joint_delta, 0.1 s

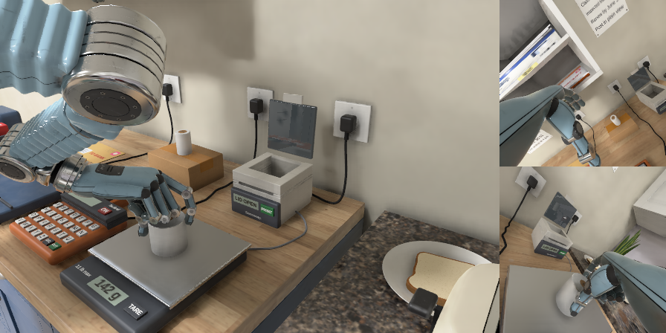R joints 62 49 -105 124 17 -113 146, 422 -233 91, 12 -12 -98, 70 -69 17, 34, tips 16 50 129, 16 132 128, 7 69 78, -9 62 66, -20 61 57. L joints 93 55 -51 128 66 -104 85, 476 51 461, 0 0 -100, -100 0 0, 108, tips 16 -23 126, 25 -155 127, 7 -155 127, -11 -156 122, -28 -156 103. Torso joints 581. Camera 78 -718 454, 70 58 -41, 63 -78 -3

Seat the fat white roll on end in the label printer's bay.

R500500500500500501500485t500514499i502475499m500499496r499500496l500500497
